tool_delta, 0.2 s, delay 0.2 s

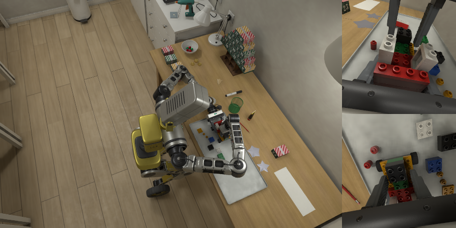R 385 1383 619, 0 100 1, -92 0 -39, 44. L 366 1414 668, 37 31 -88, -92 0 -39, 64. Base. Camera 1454, 2 88 48, 100 -2 0

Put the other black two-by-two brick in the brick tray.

R500500500500500500460 L500500500500500500490 B500500500
